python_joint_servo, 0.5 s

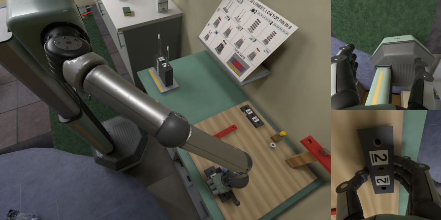R joints 72 61 -123 37 -51 30 -100, 427 -721 859, -2 0 -100, -100 0 2, 49, tips 0 -44 145, 23 23 147, 0 22 147, -23 23 147. L joints 0 27 -106 28 0 7 -91, -21 362 472, -17 -12 -98, 96 -25 -14, 126, tips 0 76 145, 23 -74 147, 0 -74 147, -23 -74 147. Torso joints 858. Base. Camera 154 -676 1701, 24 45 -86, 90 -44 2
right.servo_j([1.265, 1.059, -2.147, 0.640, -0.888, 0.527, -1.752])
right.gripper.move(0.049)
right.move_thumb(0.000, -0.044, 0.145)
right.move_index(0.023, 0.023, 0.147)
right.move_middle(0.000, 0.022, 0.147)
right.move_ring(-0.023, 0.023, 0.147)
left.servo_j([-0.008, 0.468, -1.842, 0.492, -0.007, 0.120, -1.581])
left.gripper.move(0.126)
left.move_thumb(0.000, 0.076, 0.145)
left.move_index(0.023, -0.074, 0.147)
left.move_middle(0.000, -0.074, 0.147)
left.move_ring(-0.023, -0.074, 0.147)
torso.move(0.858)
base.move(0.000, 0.000, 0.000)

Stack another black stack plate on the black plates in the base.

right.servo_j([1.536, 1.266, -2.044, 1.158, -1.114, 0.186, -1.631])
right.gripper.move(0.034)
right.move_thumb(0.000, -0.018, 0.140)
right.move_index(0.023, 0.007, 0.142)
right.move_middle(0.000, 0.006, 0.142)
right.move_ring(-0.023, 0.009, 0.143)
left.servo_j([-0.010, 0.462, -1.841, 0.481, -0.006, 0.126, -1.581])
